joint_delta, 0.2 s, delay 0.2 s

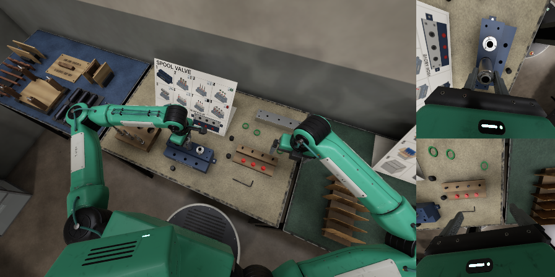R joints 100 58 -85 116 -79 100 -122, 505 -282 233, 0 0 -100, 0 -100 0, 110. L joints 87 40 -81 120 91 -97 -15, 476 131 160, 0 0 -100, -99 10 0, 36. Torso joints 595. Base. Camera 209 -113 942, 36 18 -92, 31 -95 -7

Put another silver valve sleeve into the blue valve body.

L491501495501488506499490 B500500500
